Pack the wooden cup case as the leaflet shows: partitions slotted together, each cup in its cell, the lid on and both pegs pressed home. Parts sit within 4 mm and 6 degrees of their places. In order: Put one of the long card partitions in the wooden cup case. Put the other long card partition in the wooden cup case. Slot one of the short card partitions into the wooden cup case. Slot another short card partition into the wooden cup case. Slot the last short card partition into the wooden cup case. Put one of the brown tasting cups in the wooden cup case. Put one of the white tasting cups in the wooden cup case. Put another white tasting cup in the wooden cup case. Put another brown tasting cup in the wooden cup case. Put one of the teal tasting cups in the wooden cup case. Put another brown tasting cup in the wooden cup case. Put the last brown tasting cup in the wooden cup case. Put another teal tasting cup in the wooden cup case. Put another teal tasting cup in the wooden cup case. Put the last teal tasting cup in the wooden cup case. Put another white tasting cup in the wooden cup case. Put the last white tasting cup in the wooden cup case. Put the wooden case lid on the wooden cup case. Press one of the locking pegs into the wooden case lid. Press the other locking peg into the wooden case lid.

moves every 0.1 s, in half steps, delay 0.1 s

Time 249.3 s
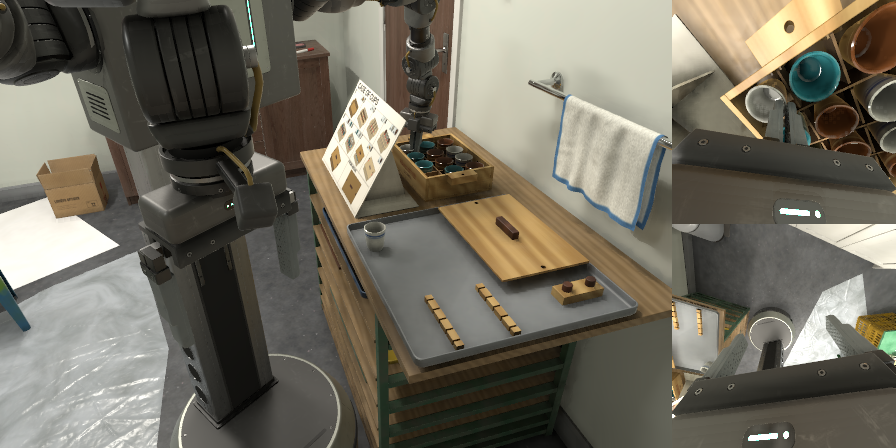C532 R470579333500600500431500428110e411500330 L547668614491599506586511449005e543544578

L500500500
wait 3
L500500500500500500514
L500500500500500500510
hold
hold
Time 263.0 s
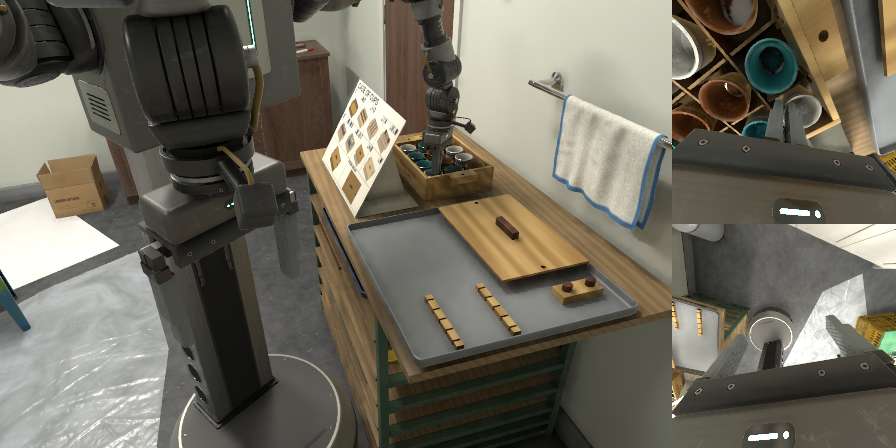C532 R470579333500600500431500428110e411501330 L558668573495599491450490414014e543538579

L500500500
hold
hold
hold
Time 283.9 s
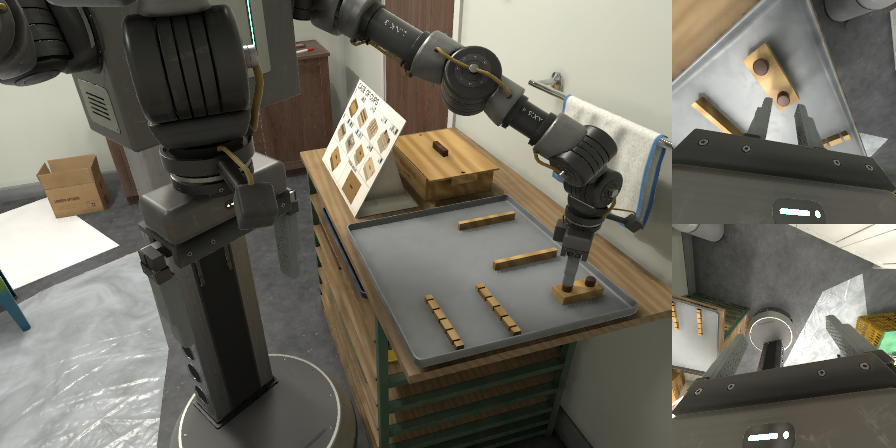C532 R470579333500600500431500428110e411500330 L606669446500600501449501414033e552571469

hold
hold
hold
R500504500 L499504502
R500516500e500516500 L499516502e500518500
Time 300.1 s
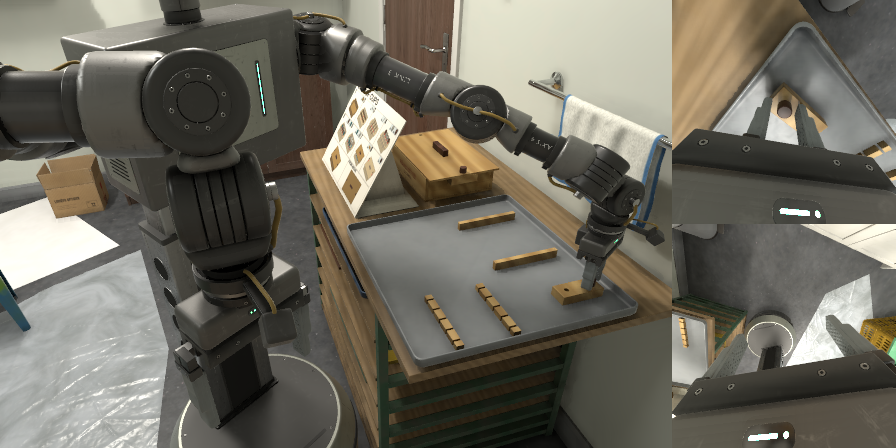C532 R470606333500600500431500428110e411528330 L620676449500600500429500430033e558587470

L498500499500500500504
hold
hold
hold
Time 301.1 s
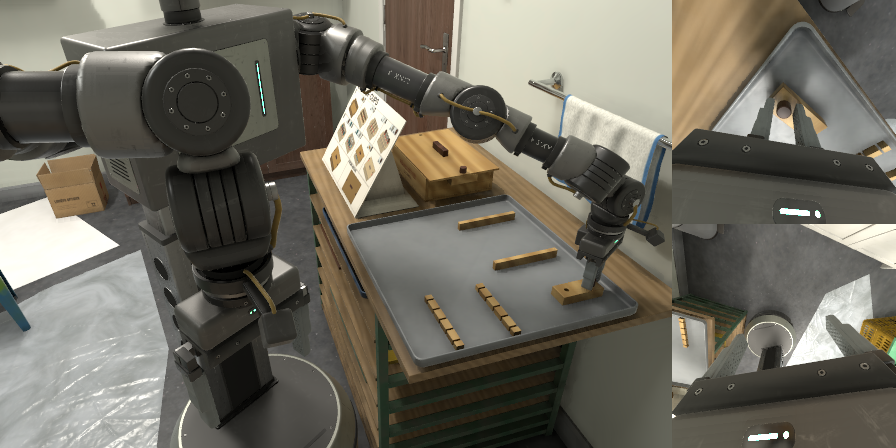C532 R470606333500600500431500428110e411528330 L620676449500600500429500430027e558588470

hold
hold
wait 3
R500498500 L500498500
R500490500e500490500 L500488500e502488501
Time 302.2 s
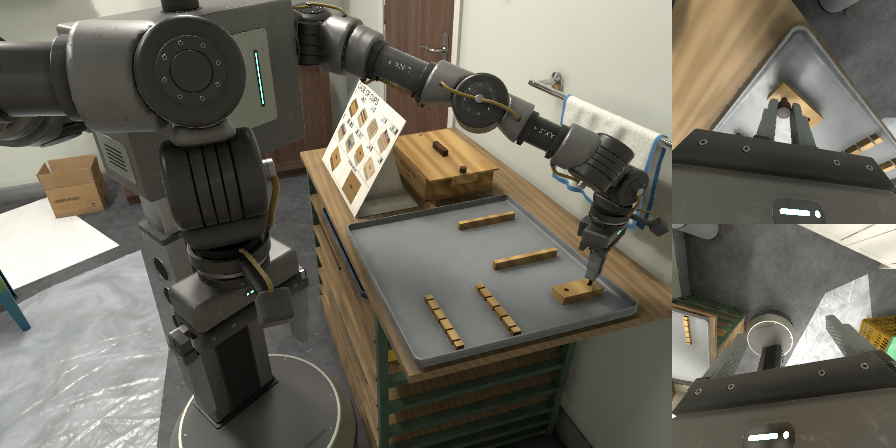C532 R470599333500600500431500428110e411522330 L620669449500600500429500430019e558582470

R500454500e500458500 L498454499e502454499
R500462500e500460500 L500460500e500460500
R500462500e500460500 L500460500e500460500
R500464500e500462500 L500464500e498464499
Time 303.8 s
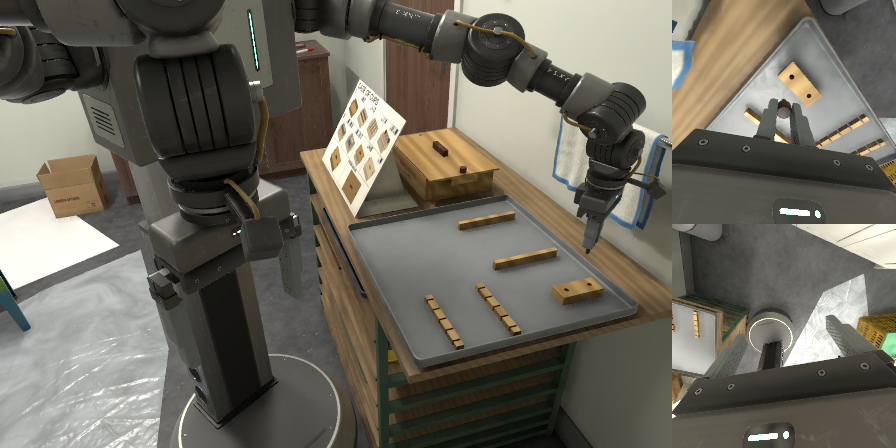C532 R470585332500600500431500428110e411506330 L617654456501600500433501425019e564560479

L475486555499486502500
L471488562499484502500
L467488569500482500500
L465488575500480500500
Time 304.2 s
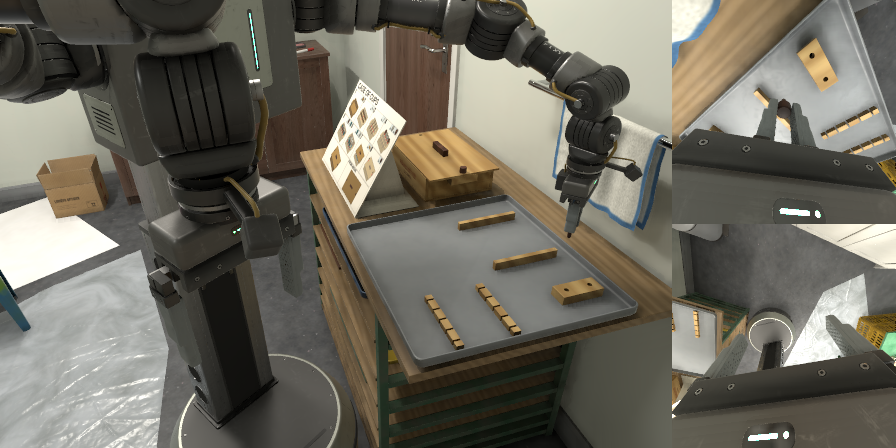C532 R470585333500600500431500428110e411506330 L611652469501600500442501418019e570554502

L465488582499478502500
L464490585499478502500
L464492585499478502500
L464492587499476502500
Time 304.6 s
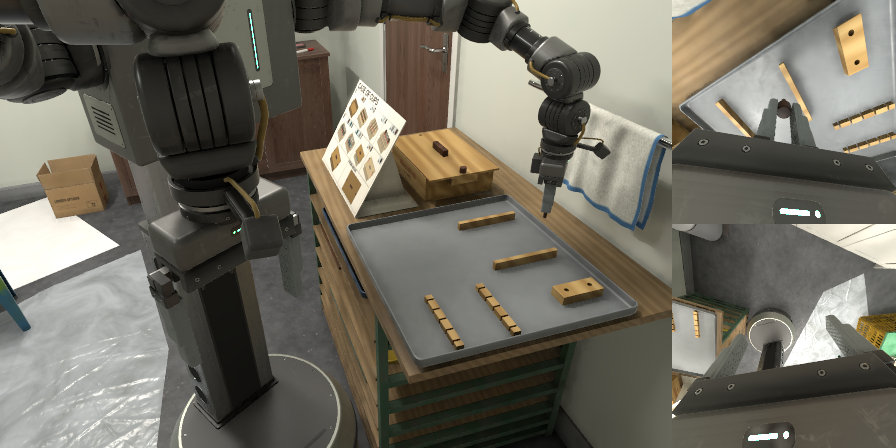C532 R470585333500600500431500428110e411506330 L604649486501600500456501410019e570551525

L464492585500476500500
L464494585500476500500
L464494587499476502500
L465494590499474502500
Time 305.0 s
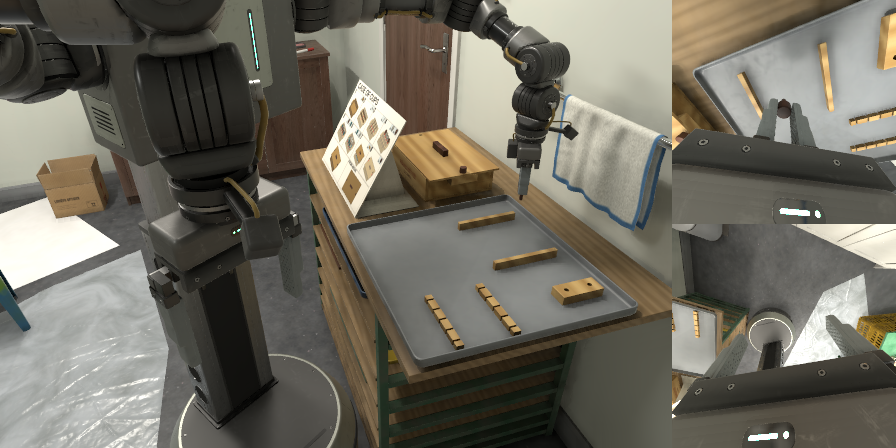C532 R470585333500600500431500428110e411506330 L596648505501600500473500404019e565548545

L464494594502474501500
L463496591502476501500
L461496591500474500500
L461496589500474500500
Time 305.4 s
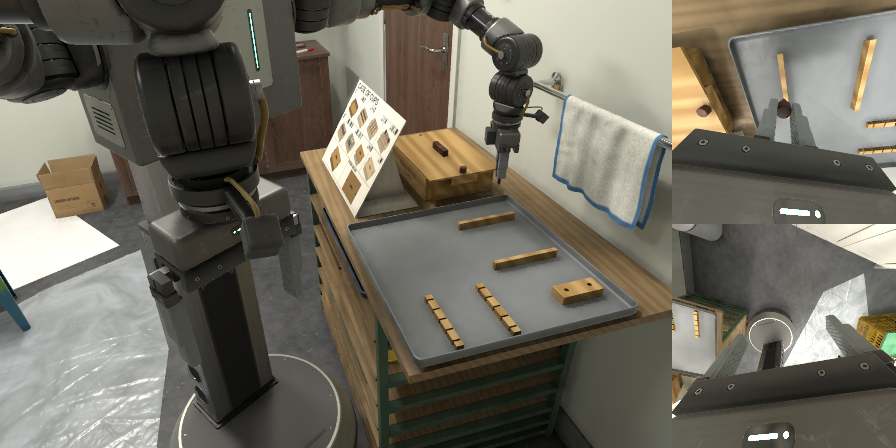C532 R470585333500600500431500428110e411506330 L587647527501600501495501400019e554544567

L466498588499476502500
L468500588499476502500
L467500590500478500500
Re498500499 L466498592500480500500e445482552
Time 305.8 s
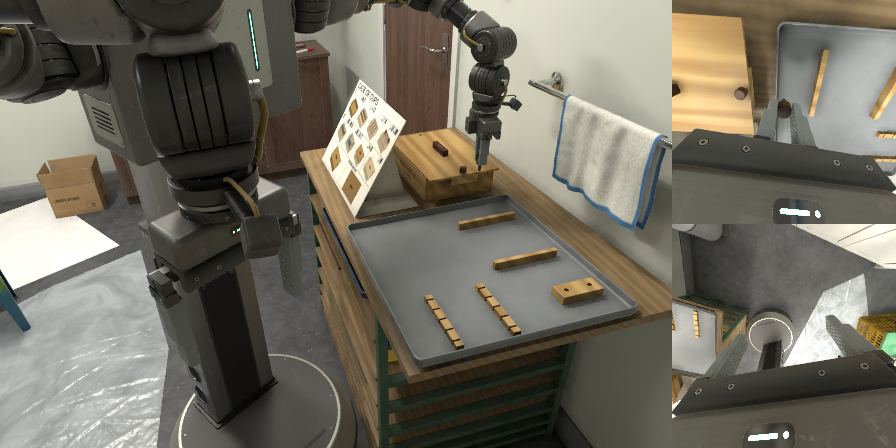C532 R470585333500600500431500428110e411506330 L581647544500600501511501401019e546541576

L468498593500484500500
L471498591500486500500
L470500595500488500500
L473500592500492500500
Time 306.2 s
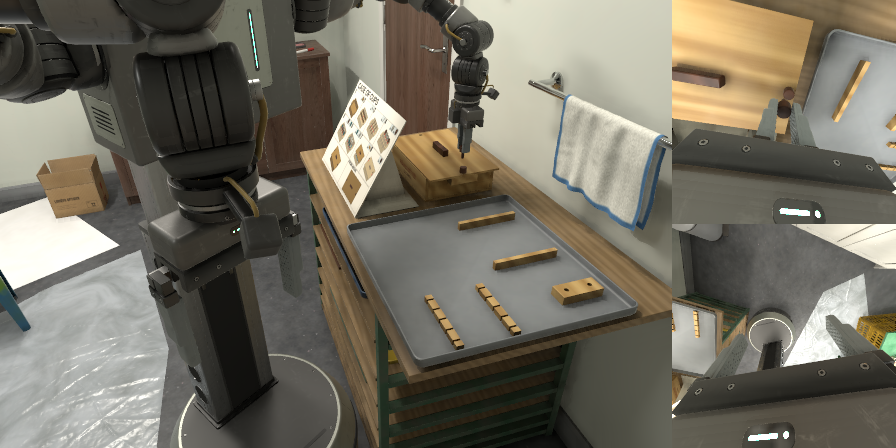C532 R470585333500600500431500428110e411506330 L574646564500600500523500403019e535537586

L475500591
L478498587501498498500e462488524
L477498585e465490521
L476498581e473492515
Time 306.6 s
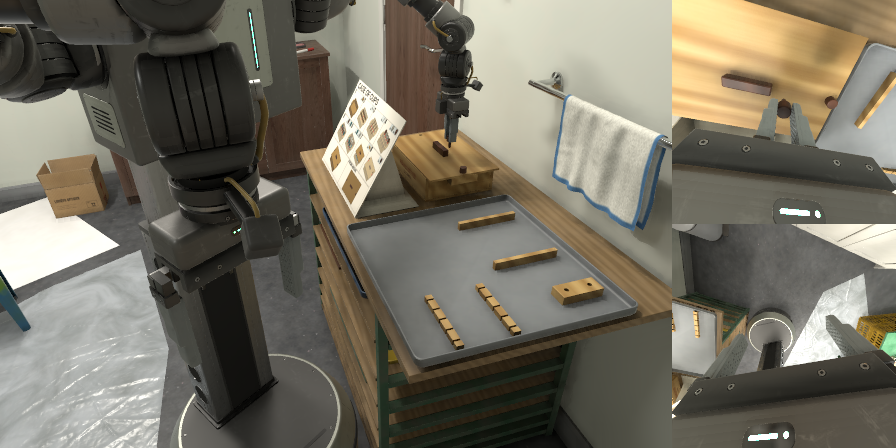C532 R470585333500600500431500427110e411506330 L569646584500600500526500403019e526533592

L479500579e478492512
L482498576e481494509
L481498572e483498508
L480498567
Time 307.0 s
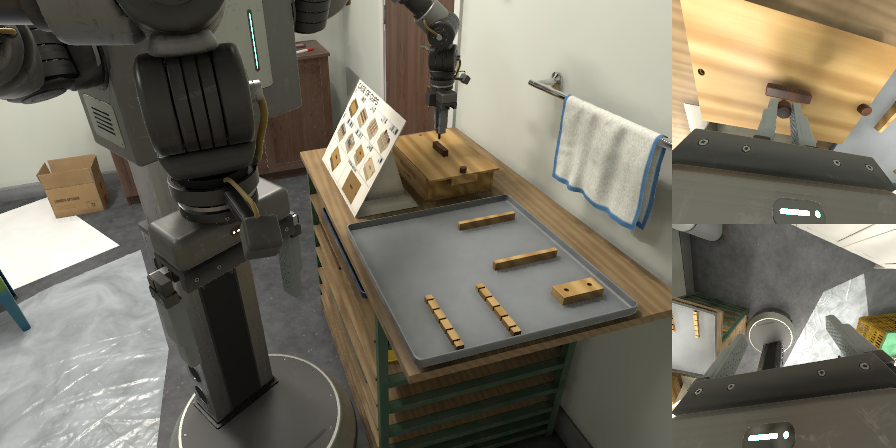C532 R470585333500600500431500428110e411507330 L564646601501600500526500403019e521531595

L483500564
L484500562
L487500559
L488502555
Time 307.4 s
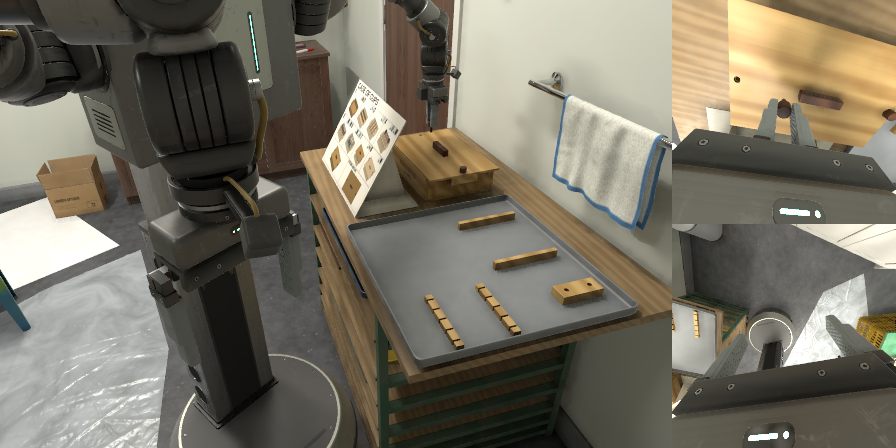C532 R470585333500600500431500427110e411507331 L560646615501600500526500403019e519531596

L488502549
L488500547
L489500545
L490502541
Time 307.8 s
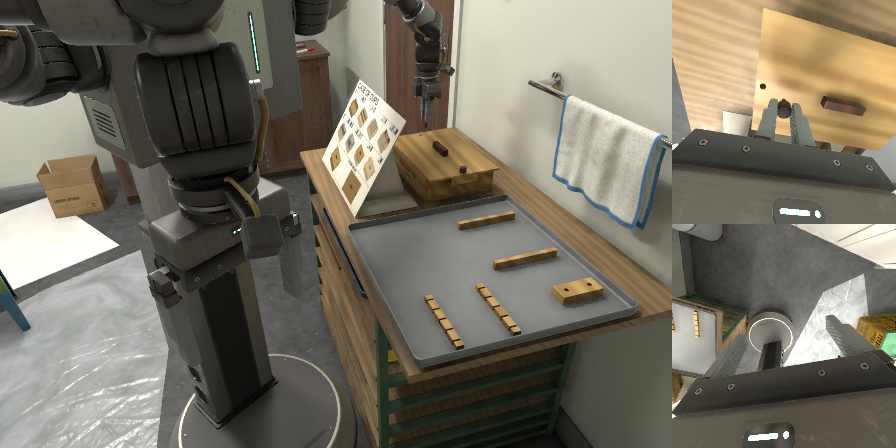C532 R470585333500600500431500428110e411507331 L558646625501600500526500403019e519533596

L491504537
L491508531
L492514521
L497520512e498530501
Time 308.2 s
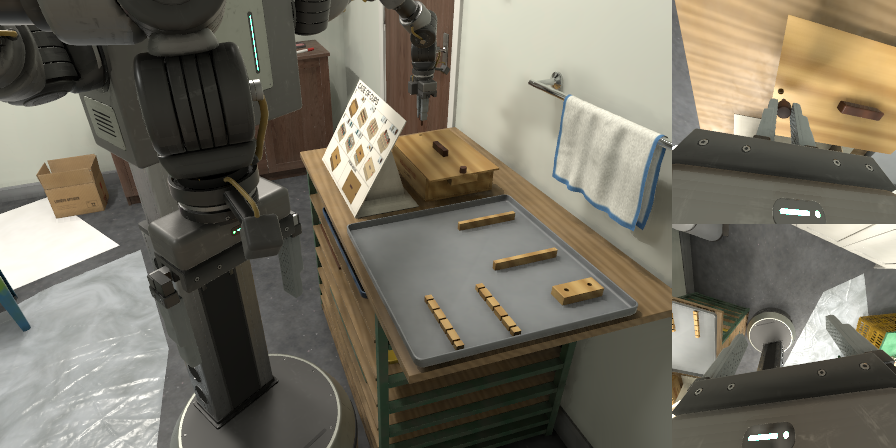C532 R470585333500600500431500428110e411507331 L556648633501600500526500403019e519536596

L502520509502500499500e488542507
L499518502502500501500e483550508
L496518499e487546502
L497514497e494538500
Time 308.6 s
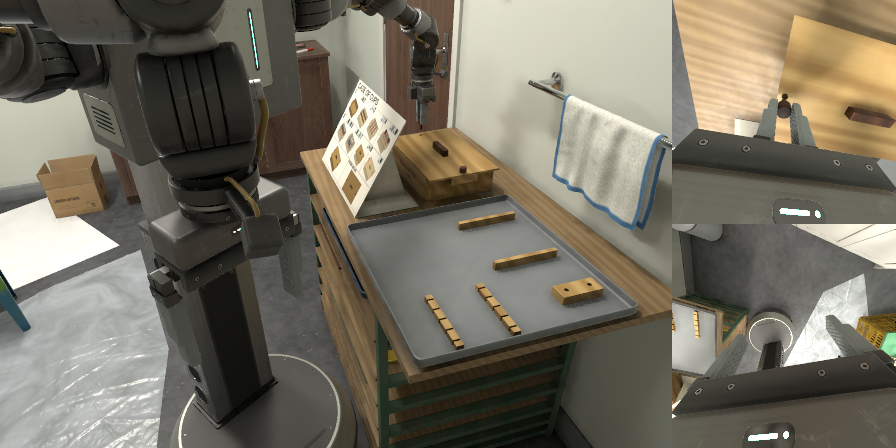C532 R470585333500600500431500428110e411506330 L555652634501600501526501403019e517545597

L499508498e498522499
Le500508500
hold
hold
hold
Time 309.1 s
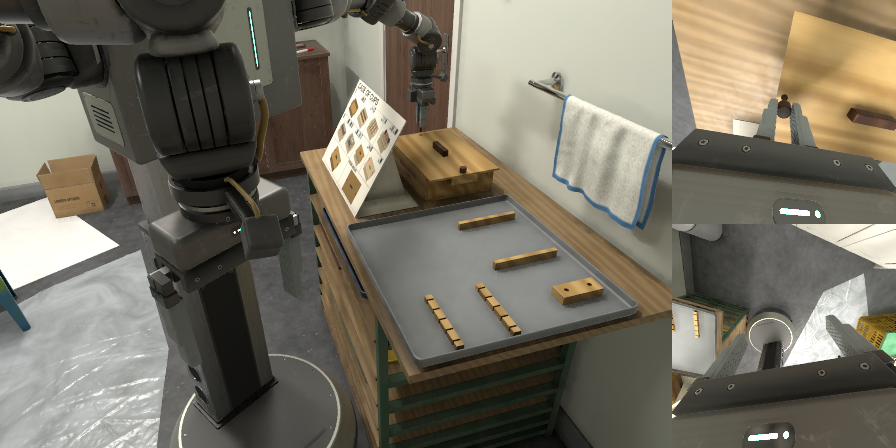C532 R470585333500600500431500428110e411506330 L555654634500600501526501403019e516550597

L500502500498500499500
hold
L501504498
L499506498
L498506499
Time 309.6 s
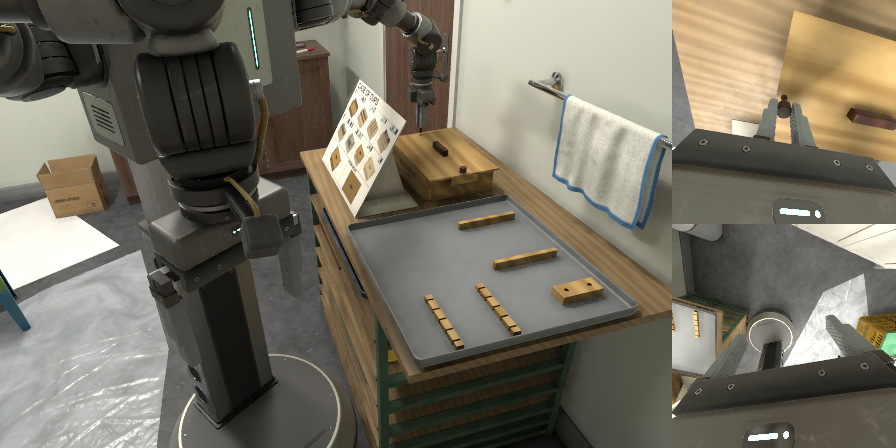C532 R470585333500600500431500428110e411506330 L555654633501600500525500403019e516551596

L500506500
L502506501
L502506501
L500508500
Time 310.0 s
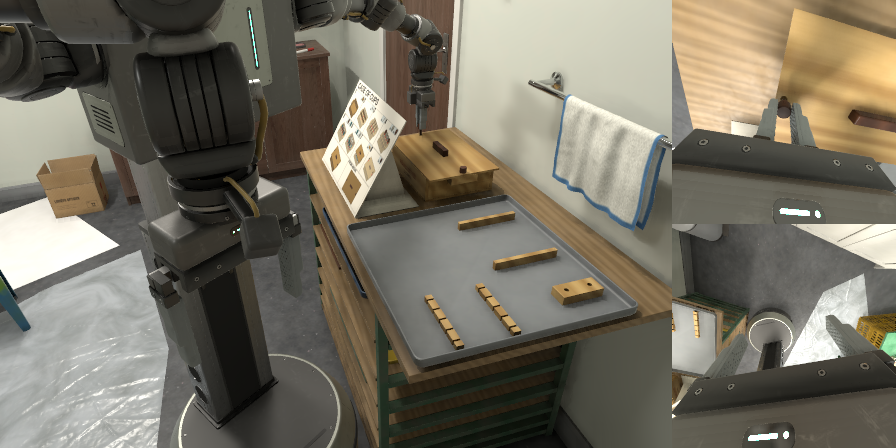C532 R470585333500600500431500428110e411506330 L556656634501600500526500403019e516555596

L498508499
L498508499
L500506500
L500506500
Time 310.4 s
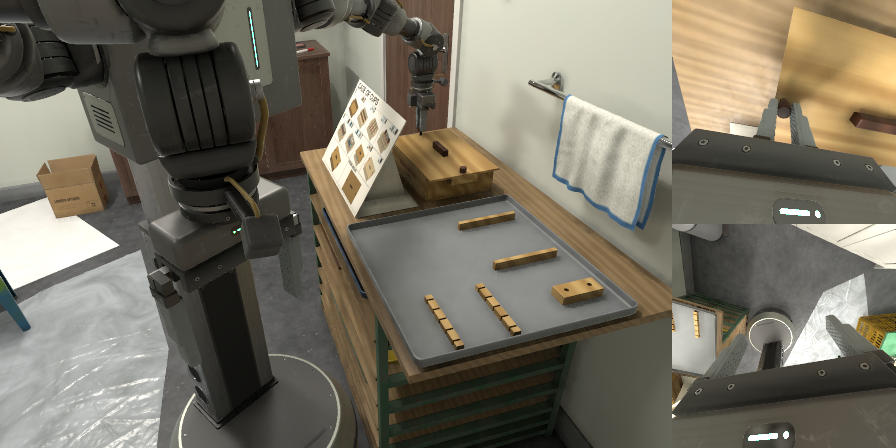C532 R470585333500600500431500428110e411506330 L555658633501600500526500403019e516558595

L500508500
L500510500
L500510500
L500510500
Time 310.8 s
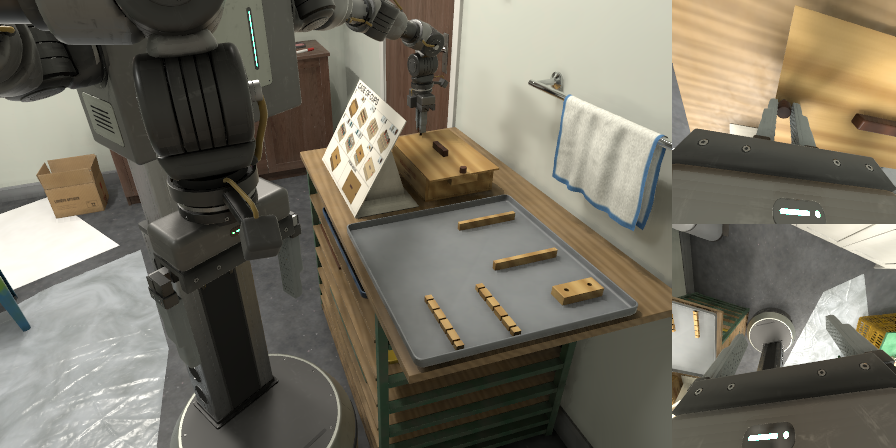C532 R470585333500600500431500428110e411506330 L555659633501600500526500403019e517561593

L498510499
L500510500
L500510500
L498512499499500502500
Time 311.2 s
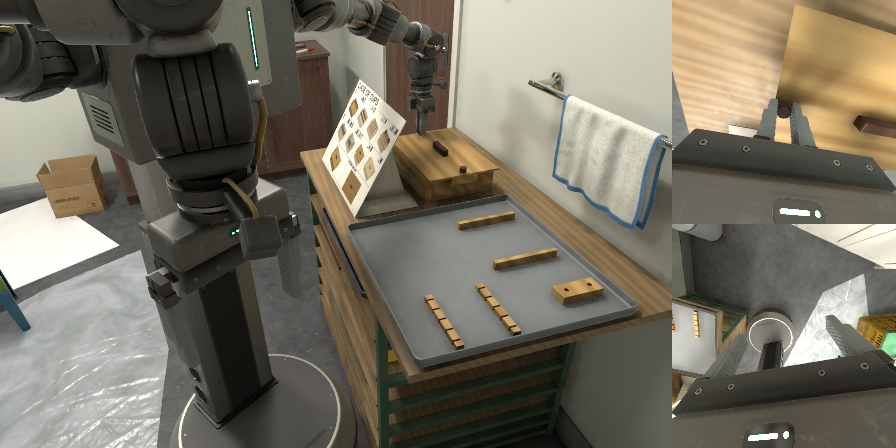C532 R470585332500600500431500428110e411506330 L555660633501600501525500403019e519564592

hold
hold
hold
hold
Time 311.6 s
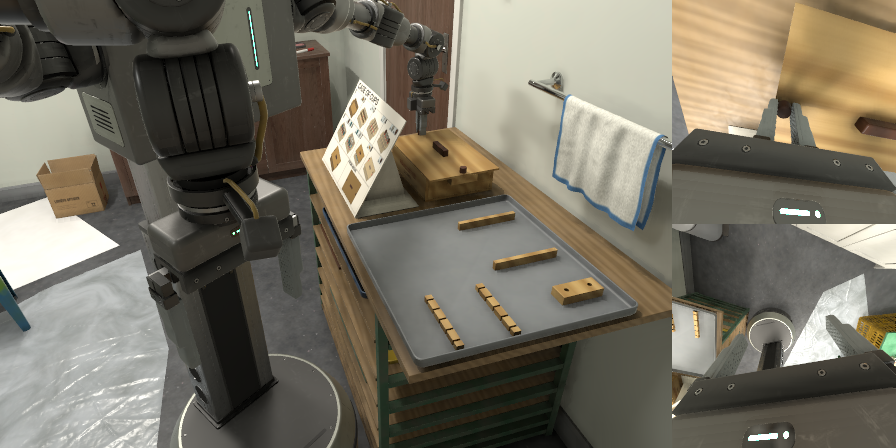C532 R470585333500600500431500428110e411506330 L555661633500600501525501403019e520566590

hold
hold
L498506499
hold
L498508499
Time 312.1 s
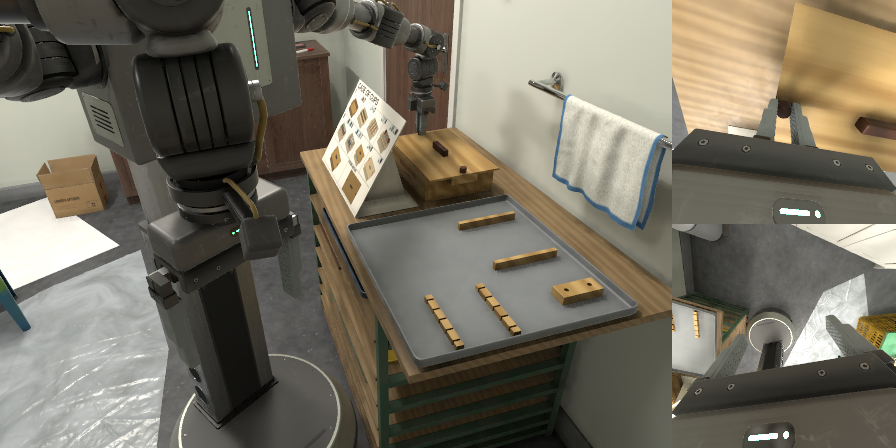C532 R470585333500600500431500428110e411506330 L555661633500600501525501403019e521566590

hold
L498508499
L498508499
Le498506501
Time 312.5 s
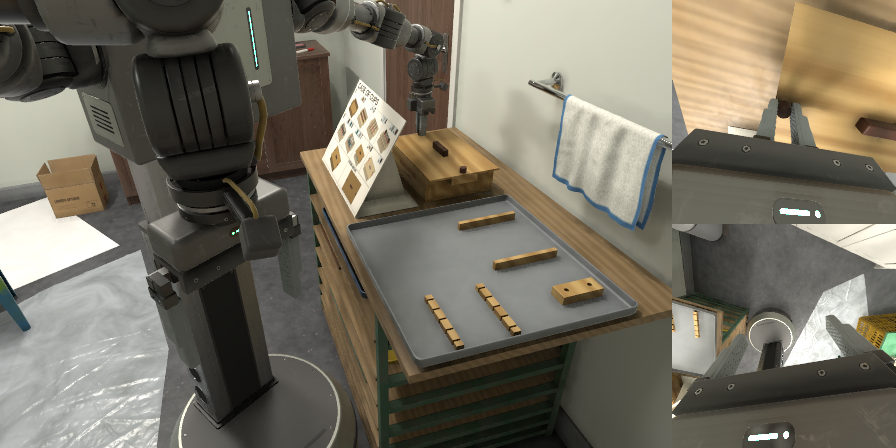C532 R470585333500600500431500428110e411506330 L555661633501600501525501403019e522567589

hold
hold
hold
hold
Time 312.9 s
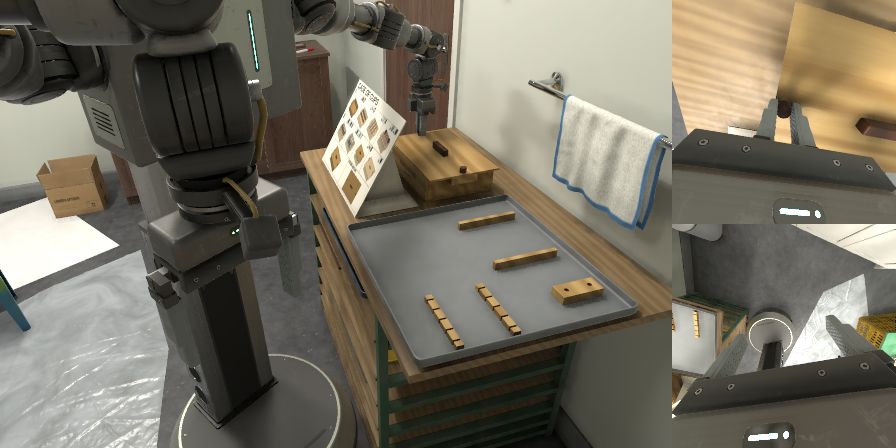C532 R470585333500600500431500428110e411507330 L555662633500600501525500403019e521567590

hold
L499504498
L499502498e498502499
L498500499e501504496
L498498499e501502498
hold
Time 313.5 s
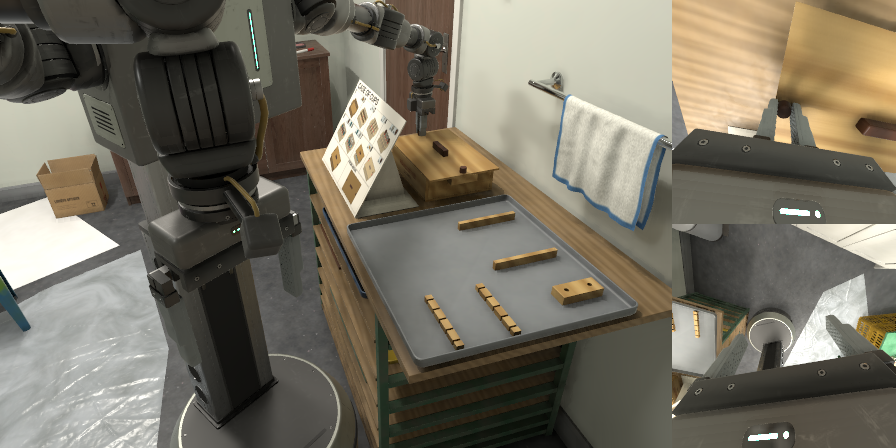C532 R470585333500600500431500427110e411506330 L555662633500600501525500403019e521567590

hold
hold
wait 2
L499498498500500500517
hold
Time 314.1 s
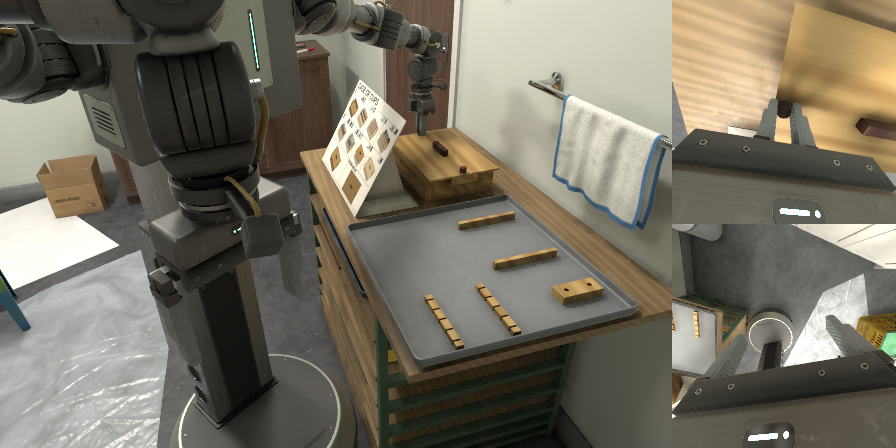C532 R470585333500600500431500428110e411506330 L555662633500600501525500403019e521567590

hold
hold
hold
hold
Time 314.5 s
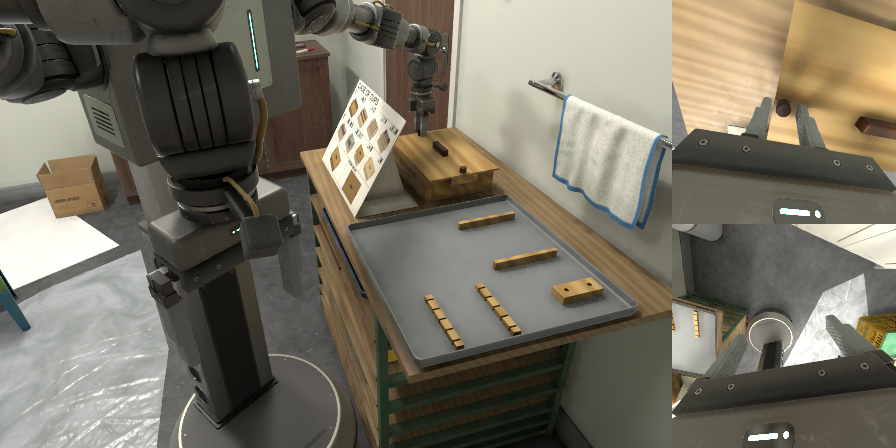C532 R470585333500600500431500428110e411506330 L555661633500600500525500403036e520567590

L500490500500500500504e498498501
L500478500500500500513e485494508
L499462498e467484521
L499446498500500500515e458474529
